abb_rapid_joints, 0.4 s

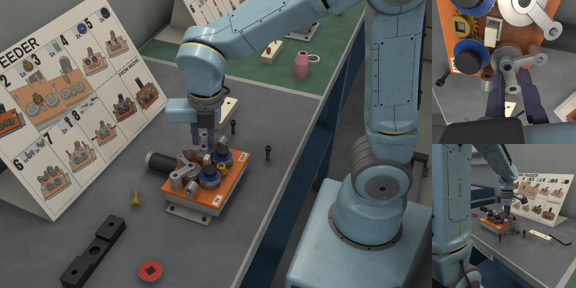R joints -14 3 7 119 -19 68 -111, 391 129 80, 0 0 -100, 92 40 0, 19. Torso joints 356. Camera 63 773 698, 33 -68 -66, -91 -41 -3
MoveAbsJ [-14.1,3.0,7.4,118.9,-19.1,68.3,-110.5], vmax, fine, tool0;
g_MoveTo 18.6;
Set_torso [355.6];

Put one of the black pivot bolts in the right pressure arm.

MoveAbsJ [-10.9,-0.2,4.7,119.2,-19.8,71.9,-116.9], vmax, fine, tool0;
